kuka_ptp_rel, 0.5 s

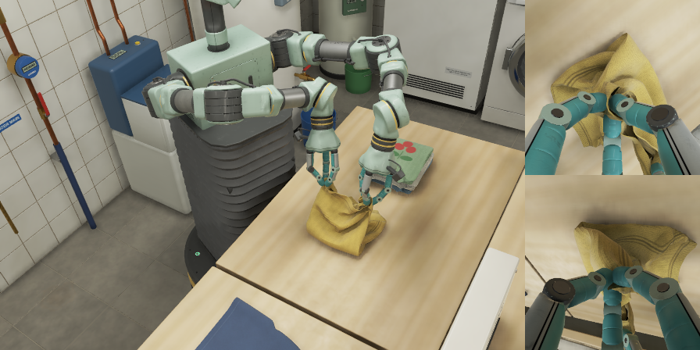R joints 113 -1 -107 96 125 -103 54, 486 37 926, 33 -22 -92, 31 94 -12, 0, tips 0 -7 147, 8 3 147, -8 5 149. L joints 103 23 -103 71 -90 83 -53, 619 76 930, 8 -33 -94, 28 -90 34, 4, tips 0 5 147, 8 -8 148, -11 -7 145. Torso joints 264. Base. Camera 1344 -623 1900, -66 36 -65, 55 83 -9

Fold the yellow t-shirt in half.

R: PTP_REL {A1 -0.12, A2 -7.86, A3 -3.96, A4 -4.83, A5 1.75, A6 -2.21, A7 2.64}
R: GRIP(2.8)
L: PTP_REL {A1 -4.73, A2 5.57, A3 3.10, A4 1.53, A5 1.60, A6 -5.93, A7 -3.39}
L: GRIP(0.0)
